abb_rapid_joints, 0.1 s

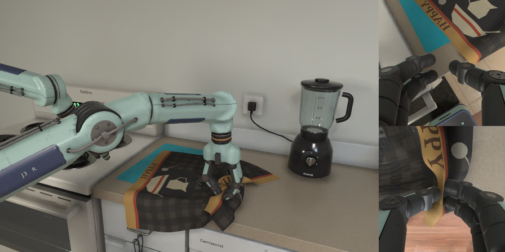R joints 23 54 -20 34 -30 93 29, 681 -649 66, 6 -6 -100, 0 -100 6, 2, tips 0 -13 175, 15 11 177, -15 12 177. L joints -18 58 45 83 121 -70 -12, 629 -229 147, 47 -22 -85, -46 -89 -2, 19, tips 0 23 176, 15 -19 177, -15 -18 178. Torso joints 486. Camera -139 -862 569, 88 35 -32, 38 -93 1
T_ROB_R: MoveAbsJ [23.5,54.3,-19.5,33.7,-29.6,93.0,28.6], vmax, fine, tool0;
T_ROB_R: g_MoveTo 1.8;
T_ROB_R: Set_thumb [0.0,-13.0,175.3];
T_ROB_R: Set_index [15.2,11.0,177.0];
T_ROB_R: Set_middle [-15.2,11.7,177.2];
T_ROB_L: MoveAbsJ [-17.8,57.6,45.0,83.2,121.3,-70.1,-12.0], vmax, fine, tool0;
T_ROB_L: g_MoveTo 19.1;
T_ROB_L: Set_thumb [0.0,23.0,175.8];
T_ROB_L: Set_index [15.2,-19.1,177.1];
T_ROB_L: Set_middle [-15.2,-18.1,177.5];
Set_torso [486.4];

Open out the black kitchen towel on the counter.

T_ROB_R: MoveAbsJ [23.5,54.4,-19.6,33.4,-29.7,93.3,28.5], vmax, fine, tool0;
T_ROB_R: g_MoveTo 0.2;
T_ROB_R: Set_thumb [0.0,-4.6,172.0];
T_ROB_R: Set_index [15.2,4.5,174.6];
T_ROB_R: Set_middle [-15.2,5.5,175.0];
T_ROB_L: MoveAbsJ [-25.2,63.3,41.9,71.4,127.3,-79.4,-9.8], vmax, fine, tool0;
T_ROB_L: g_MoveTo 16.6;
T_ROB_L: Set_thumb [0.0,17.4,174.5];
T_ROB_L: Set_index [15.2,-16.7,176.9];
T_ROB_L: Set_middle [-15.2,-16.3,176.9];
